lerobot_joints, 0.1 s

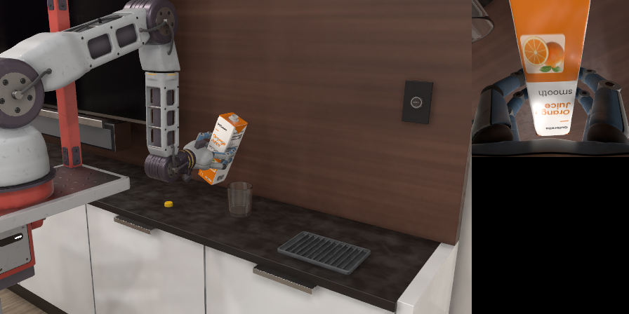R joints -93 67 115 3 -92 -66, 265 683 202, 0 100 0, -91 0 41, 61, tips 19 -37 146, 18 40 146, -18 40 146, -18 -37 146. Torso joints 402. Base. Camera 1157 -430 572, -58 77 -27, 80 60 0
{"j1.pos": -92.7, "j2.pos": 67.4, "j3.pos": 114.8, "j4.pos": 2.9, "j5.pos": -92.2, "j6.pos": -65.6, "grip.pos": 48, "thumb_x.pos": 18.6, "thumb_y.pos": -37.1, "thumb_z.pos": 146.2, "index_x.pos": 18.4, "index_y.pos": 40.0, "index_z.pos": 146.2, "middle_x.pos": -18.4, "middle_y.pos": 39.9, "middle_z.pos": 146.5, "ring_x.pos": -18.4, "ring_y.pos": -37.1, "ring_z.pos": 146.2, "t1.pos": 401.5, "forward.pos": 0.0, "left.pos": 0.0, "turn_left.pos": 0.0}

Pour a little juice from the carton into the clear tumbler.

{"j1.pos": -91.5, "j2.pos": 67.3, "j3.pos": 115.0, "j4.pos": 1.6, "j5.pos": -92.5, "j6.pos": -65.5, "grip.pos": 37, "thumb_x.pos": 18.4, "thumb_y.pos": -16.1, "thumb_z.pos": 141.4, "index_x.pos": 18.4, "index_y.pos": 10.8, "index_z.pos": 139.4, "middle_x.pos": -17.4, "middle_y.pos": 10.9, "middle_z.pos": 140.4, "ring_x.pos": -17.4, "ring_y.pos": -7.0, "ring_z.pos": 138.2, "t1.pos": 401.7, "forward.pos": -7.3, "left.pos": 0.0, "turn_left.pos": 0.0}
